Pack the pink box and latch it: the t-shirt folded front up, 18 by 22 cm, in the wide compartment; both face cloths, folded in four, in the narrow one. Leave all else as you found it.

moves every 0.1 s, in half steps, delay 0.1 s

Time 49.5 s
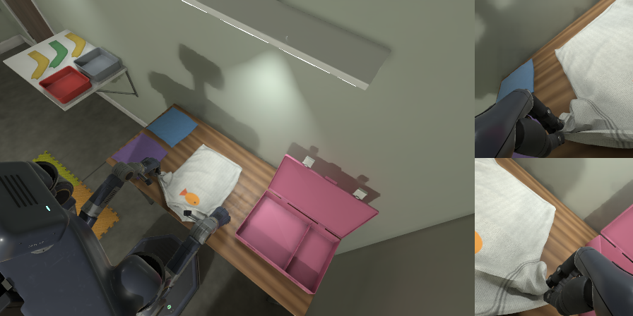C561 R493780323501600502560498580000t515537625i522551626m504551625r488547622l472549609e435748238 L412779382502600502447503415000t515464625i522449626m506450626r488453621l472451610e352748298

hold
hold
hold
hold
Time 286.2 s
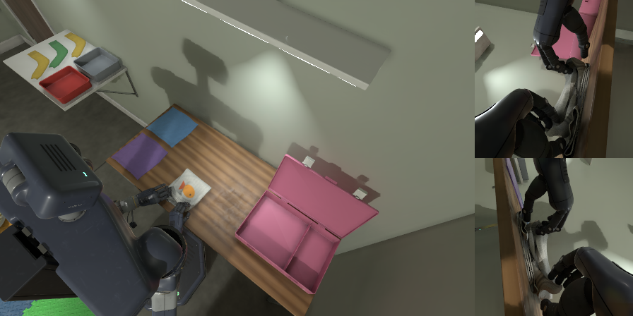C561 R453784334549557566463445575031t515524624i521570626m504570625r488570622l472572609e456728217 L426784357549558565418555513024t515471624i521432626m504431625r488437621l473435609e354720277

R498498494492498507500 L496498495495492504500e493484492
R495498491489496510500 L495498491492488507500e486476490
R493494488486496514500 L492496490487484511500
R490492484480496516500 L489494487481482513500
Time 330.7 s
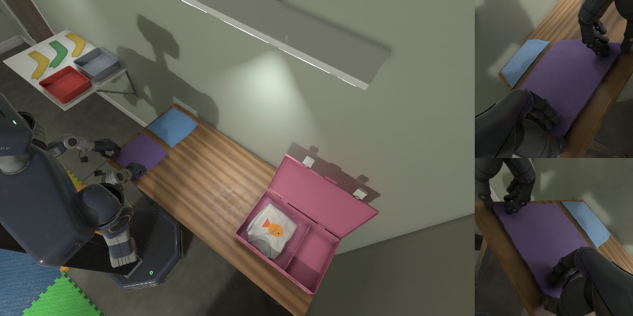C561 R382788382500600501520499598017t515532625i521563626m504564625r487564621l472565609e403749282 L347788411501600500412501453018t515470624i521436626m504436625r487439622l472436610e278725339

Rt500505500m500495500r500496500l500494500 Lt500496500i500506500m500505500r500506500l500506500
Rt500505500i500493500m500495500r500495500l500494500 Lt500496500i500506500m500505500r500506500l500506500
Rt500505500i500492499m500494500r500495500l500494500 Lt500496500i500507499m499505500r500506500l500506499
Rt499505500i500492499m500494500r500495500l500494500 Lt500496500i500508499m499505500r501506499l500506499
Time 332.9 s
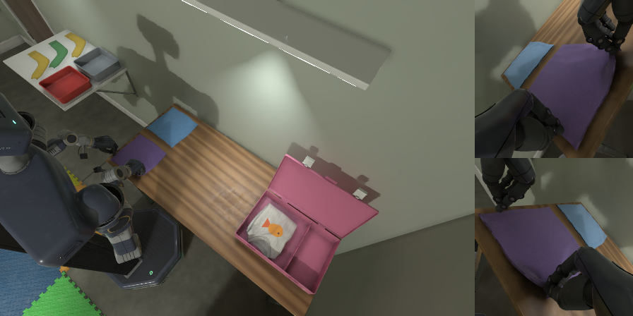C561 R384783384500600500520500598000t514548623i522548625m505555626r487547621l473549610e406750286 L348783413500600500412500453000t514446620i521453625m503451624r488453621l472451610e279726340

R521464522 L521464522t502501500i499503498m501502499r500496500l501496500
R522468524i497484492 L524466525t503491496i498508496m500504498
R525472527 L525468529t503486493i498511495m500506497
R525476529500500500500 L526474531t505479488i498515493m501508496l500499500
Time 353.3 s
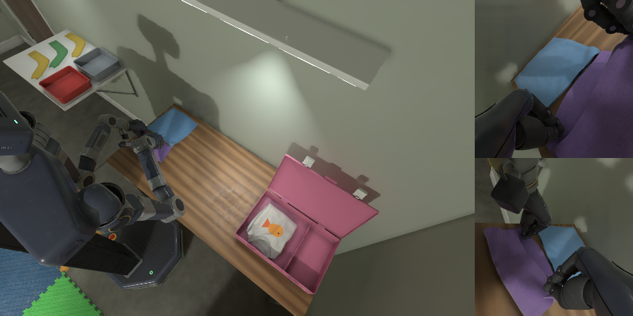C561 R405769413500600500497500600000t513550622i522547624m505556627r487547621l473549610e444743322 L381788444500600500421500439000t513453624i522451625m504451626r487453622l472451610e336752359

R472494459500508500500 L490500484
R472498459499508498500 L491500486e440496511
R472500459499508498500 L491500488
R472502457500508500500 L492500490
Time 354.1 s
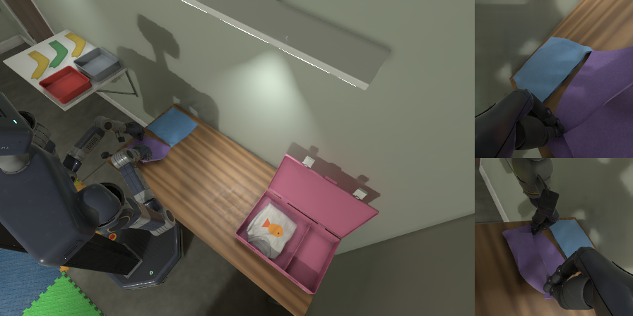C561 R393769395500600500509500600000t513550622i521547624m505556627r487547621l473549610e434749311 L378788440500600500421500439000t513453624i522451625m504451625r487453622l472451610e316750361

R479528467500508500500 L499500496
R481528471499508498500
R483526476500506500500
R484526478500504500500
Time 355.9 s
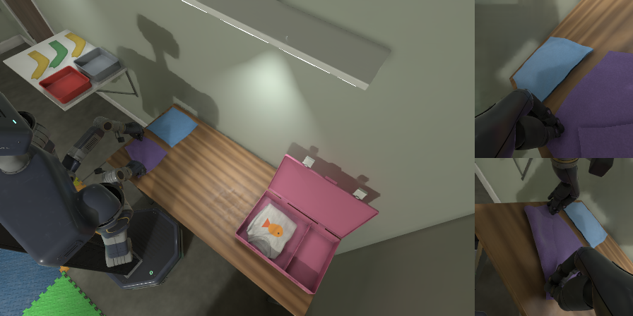C561 R384785382500600500520500598000t512549621i521549625m504557625r487555622l472554610e400748282 L377788440500600500421500439000t513453624i522451625m504452625r487453622l472451610e315750361

Rt502484502i499511500r500509499l500508499
Rt500495500m500502500r501504500l501504499
hold
hold
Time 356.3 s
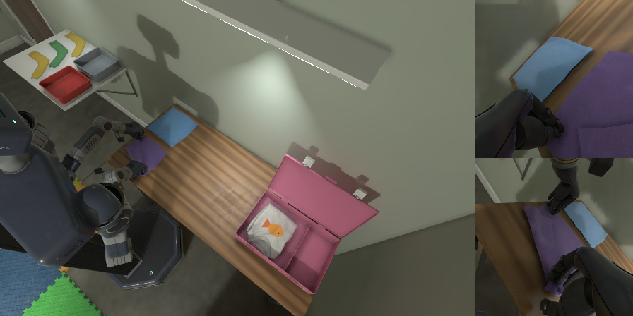C561 R384785382500600500520500598031t515524624i521569625m504570625r487570622l472571609e400748282 L377788440500600500421500439000t513452624i522451625m504452625r487453622l472451610e315750361

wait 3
L499498498
R500498500 L499494498500502500500
R500492500 L500486500500504500500
R501480502e497502503 L500480500500506500500e518504502
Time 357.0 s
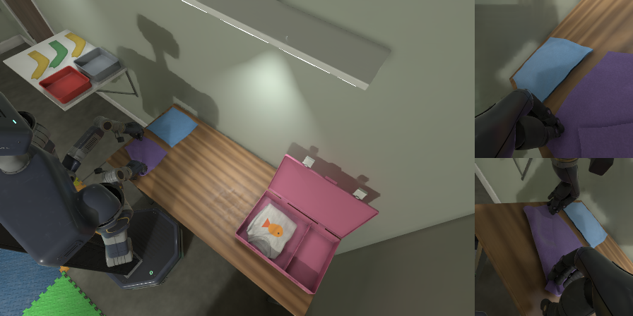C561 R384785383500600499520500598030t515524624i521569625m504569625r488570622l472572609e400748282 L377787440500600500420500440000t513452624i522451625m504452625r487453622l472451610e316750361

R504468505 L500478500500506500500
R509458512 L498482501500506500500
R509460512 L497488499500506500500
R506480504 L499494498t502504500i499498500m500498500r500496500l500496500
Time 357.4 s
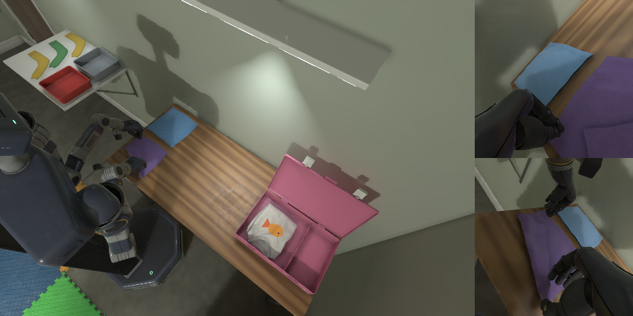C561 R385779384500600500520500598030t515524624i521569625m504569625r488570622l472572609e401749286 L377784440501600500418500443000t513452624i522451625m504452625r487453622l472451610e321751361

hold
Li499499500
Lt502496499i499504499m500501500
Lt502493498i499506498m500502499
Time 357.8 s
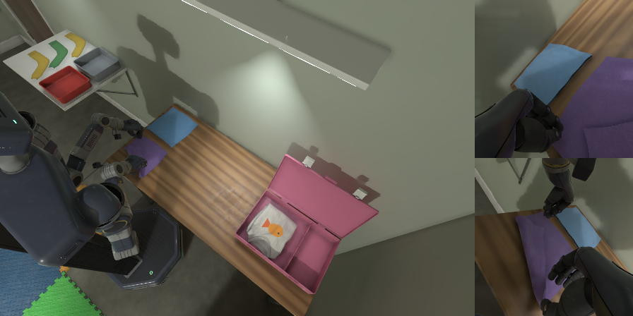C561 R386776385500600500520500598030t515524624i521569625m504569625r488570622l472572609e403750288 L377783440500600500417500445000t514455624i521449626m504450625r487449622l472447610e323752360

Lt502494498i500505498m500501499
Lt502499500i500502499m500500499
Lt502498499i500503499
R504494505 L499498496t502499499i499502499m500499500r500499500l500499500e489500504
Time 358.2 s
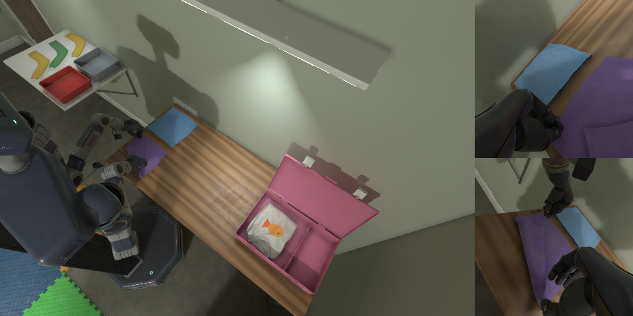C561 R386776385500600500520500598030t515524624i521569625m504569625r488570622l472572609e403750288 L377783440500600500417500445000t514454623i521449626m504450625r487449622l472447610e323752360

R515486518e506504521 L497496497500502500500t501506501i500496500m500493501r500493500l499494500e458494519
R525482529e472498523 L497490503500506500500t501517501i500487501m500488501r500485501l500490500e439490537
R528484537 L498488507502506499500t501521501i501483500m500485500r500482500l500487500
R530488542 L499490504502504499500i500486500m500486500r500488500
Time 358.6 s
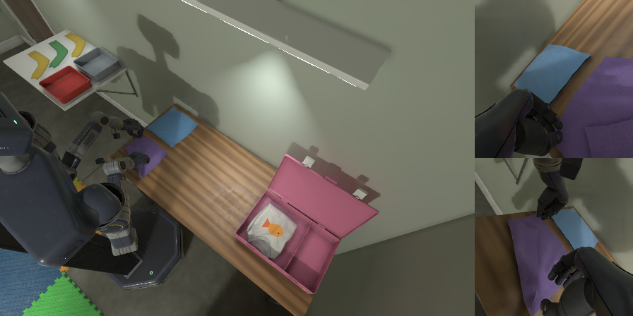C561 R390774390500600499520501598030t515524624i521569625m504569625r488570622l472572609e401750292 L377782441500600500415500447006t514463624i521442626m504442625r487439622l472440610e316750365

R533492545 L498492501500504500500r500494499l501492500
R535494545 L498494501500504500500l501494500
R535498545 L496496501500504500500
R535504543 L498498501
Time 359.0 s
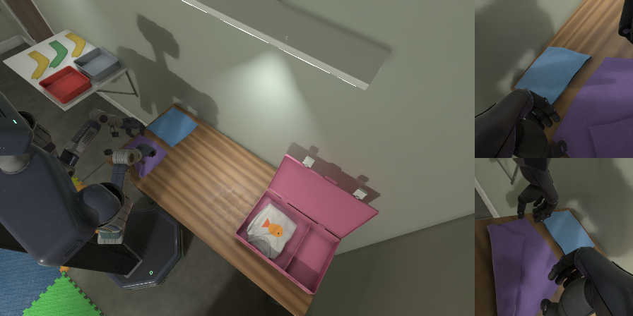C561 R397772400500600499520501598030t515524624i521569625m504569625r488570622l472572609e388747301 L376781442500600500414500449029t515475624i521431626m504431625r487430621l473429610e313750368

R534512541 L499500503500502500500
R533518539 L499500503500502500500
R533522537 L499498503500504500500
R529524534 L498498501
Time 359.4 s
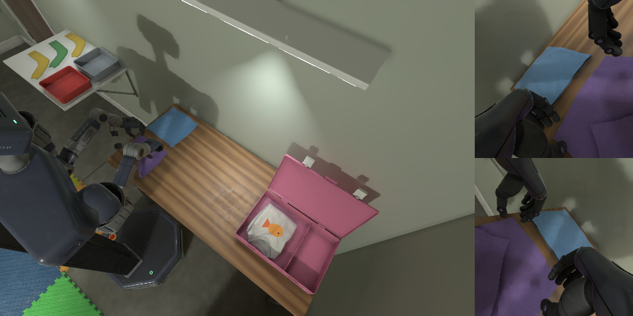C561 R404775410500600499520501598030t515524624i521569625m504569625r488570622l472572609e383744311 L376781443500600500413500451030t515476624i521431626m504431625r487430621l473428610e311749370

R523524528e505498526 L498500501
R516518522 L498500501
R514512514 L497498499500502500500
R509508507 L499498498
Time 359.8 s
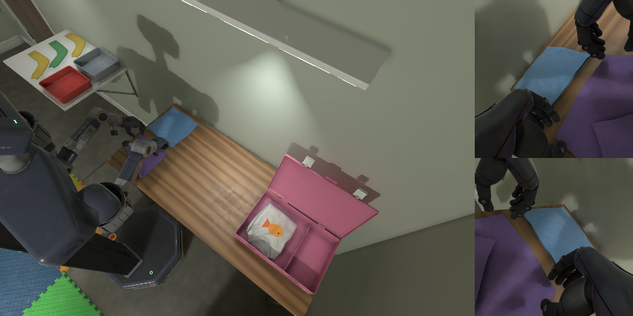C561 R409780416500600499520501598030t515524624i521569625m504569625r488570622l472572609e383743317 L375781444500600500412500452030t515476624i521431626m504431625r487430621l473428610e310749371

R503504503
hold
hold
hold
R501502497 L499502496
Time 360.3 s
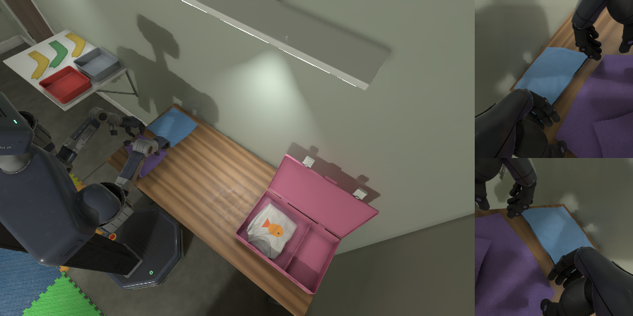C561 R410781417500600499520500598030t515524624i521569625m504569625r488570622l472572609e383743319 L375781444500600500412500453030t515476624i521431626m504431625r487430621l473428610e309749372

R502508499 L499508496
R504516501 L499516496
R504522501 L499522496
R503526501 L499524498
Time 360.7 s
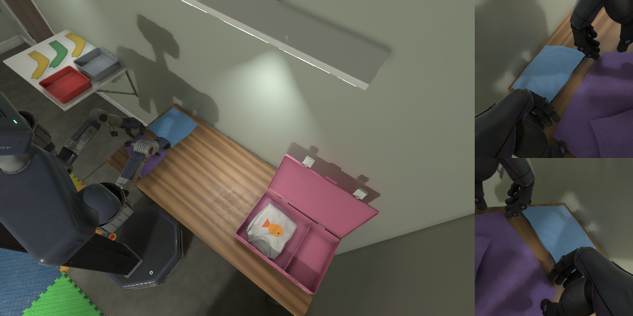C561 R410783418500600500520500598030t515524624i521569625m504569625r488570622l472572609e383743319 L375783443500600499412500453030t515476624i521431626m504431625r487430621l473428610e310749370

R503526501 L499526498
R502520499 L499518498
R501510497 L501510497
R501504497 L501506496
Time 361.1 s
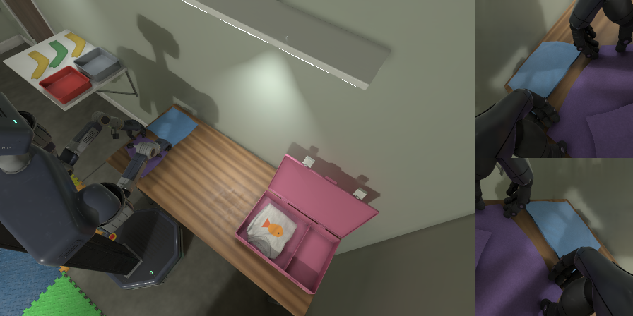C561 R410788418500600500520500598030t515524624i521569625m504569625r488570622l472572609e384743319 L375788444500600500412500453030t515476624i521431626m504431625r487430621l473428610e311749369

hold
Lt501500500m501500500
R501504497
Rt500504500i500496500m500497500r500495500l500496500 Lt501496500i500505499m500504500r500504500l500504500
Ri500495500m500496500l500495500 Li500506500r500505500
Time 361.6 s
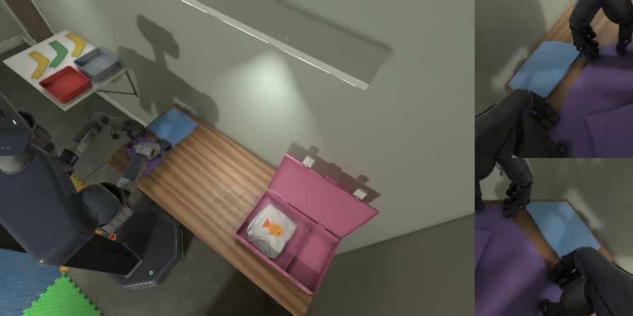C561 R410788418500600500520500598030t515524624i521569625m504569625r488570622l472572609e384743319 L375788443501600500412501452030t515476624i521431626m504431625r487430621l473428610e312749368

Rt500504500r500494500l500495500 Lt500496500m500504500l500504499
Rt500504500i500494500m500496500r500494500l500495500 L499504498t500496500i500505500m500504500r500505500l500506499
Rt500504500i500494500m500496500r500494500l500495500 Lt500496500i500506499m500504500r500505500
Rt500504500i500494500m500496500r500494500l500495500 Lt500496500i500506499m500504500r500505500l500504500
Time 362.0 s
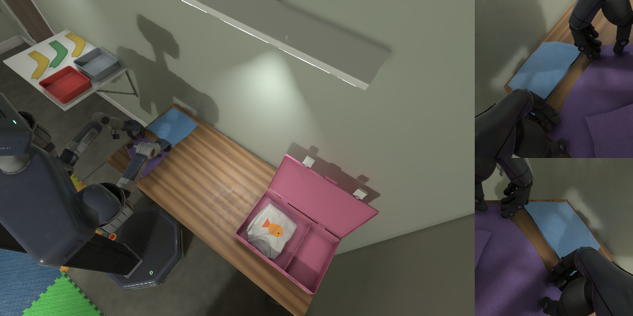C561 R411788418500600500520500598022t515528624i521564626m504564625r488562622l472565609e384743319 L375788443501600500412501453021t515472624i521436626m504436625r487436621l473435609e312749368

Rt500504500i500493499m500496500r500494500l500495500 Lt500496500i500506500m500504500r500505500l500504500
Rt500504500i500493499m500496500r500494500l500495500 Lt500496500m500504500r500505500l500504500
Rt500505500i500493499m500496500r500494500l500495500 Lt500495500i499506500m500504500r500505500l500504500
Rt500505500i500494500m500496500r500494500l500495500 Lt500495500i499507499m500505500r500505500l500504500
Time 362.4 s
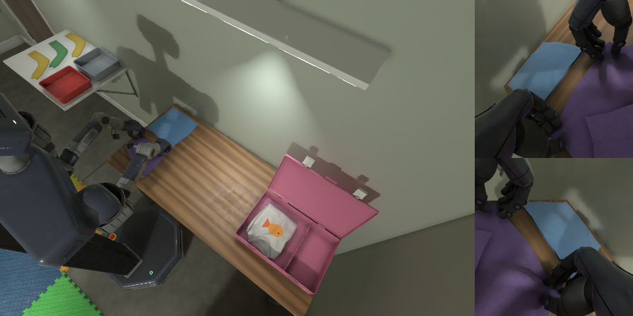C561 R410788418500600500520500598012t515532624i521558626m504560625r488555622l472559609e384743319 L375788443501600500412501453013t515468624i522440626m504440625r487443622l473440609e311749368

Rt500505500i500494500m500496500r500494500l500495500 Lt500495500i500508499m500505500r500505500l500504500
Rt500505500i500493499m500495500r500495499l500495500 Lt500495500i500502499m500505500r500505500l500504500
Rt500506500i500492498m500495500l501495500 Lt500494500i500501499m500505500r500505500l500504500
Rt500507500i499492498m500495500l501495500 Lt500493499m500506499r500505500l500504500
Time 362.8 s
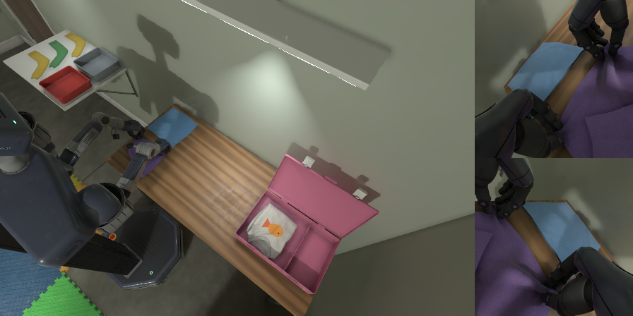C561 R410788419500600500520500598005t515535625i522554626m504555625r488548622l472553609e384743319 L375788443501600500412501453005t515464625i522444626m504445626r487449622l473445609e311749368

Ri499495499m500495500r500499500 Lt500493500m500506500l500504500
Rt500503499i499498499m500494500 Lt500492499m500501499l500504500
Rm500493499 Lt500493498i499503499m500502499r500499500l500502500
Rt501510497i499494498m500497498 Lt501488496i499506499m500504498r501500500l500502500
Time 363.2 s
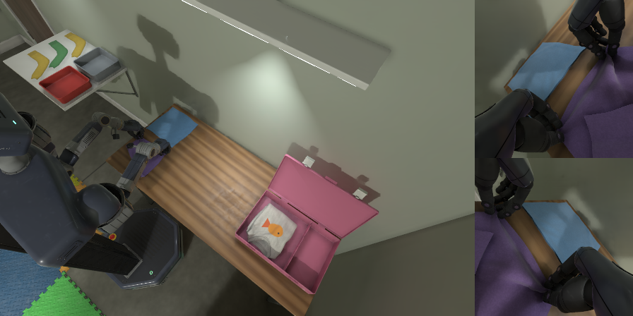C561 R410788418500600500520500598002t515536626i521553626m504553627r488547621l473549609e384743319 L375788443501600500412501453001t515461626i521443626m504447627r487453622l472449609e311749368

Rt501516496i499493498m501498498 Lt501486495i499508498m500506498
Rt502520495i499491497m501498498 Lr500501500
R501502496t502520494m501496498 L496502499t501485495i500508497
R501498496 L497498499
R496488495 L497488499
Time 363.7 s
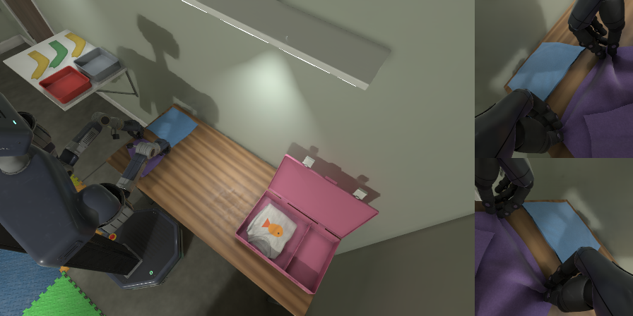C561 R410788418500600500520500598001t515537626i521552626m504553626r488547621l473549609e384743319 L375788443501600500412500453000t515460625i521444626m503447626r487453622l472451609e311749368

R494478494 L498478494
R490466489 L498466490
R488460485502500499500e500502487 L499460485502500499500
R488458479506500498500 L498458482506502498500
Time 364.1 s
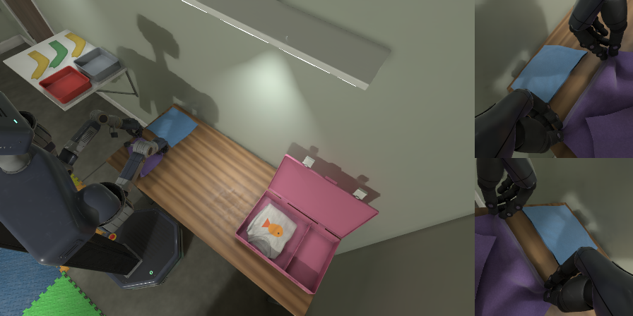C561 R409783417500600500520500598001t515537626i521552626m504553626r488547621l473549609e383743318 L375783442500600500412500453000t515460625i522444626m503447626r487453622l472451609e311749369

R487460475507498495500 L496460478507502495500
R485462471508496493500 L494460472508502493500
R487464471508496493500 L491462469511504494500
R488466468509496495500 L488464468511504494500
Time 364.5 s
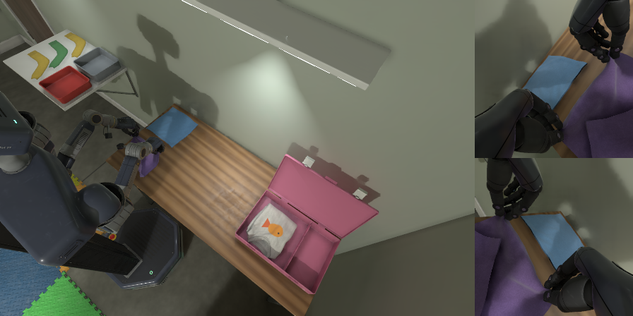C561 R406774412505600506518494598001t515537626i521552626m504553626r488547621l473549609e385745311 L374774438505600506411507454000t515460625i522444626m503447626r487453622l472451609e311749363

R490468465509498495500 L490468465508504493500
R491472463508498493500 L488472462506502494500
R491476465506498494500e548516463 L488476462507502495500
R493482469505498496500 L488480468505502496500
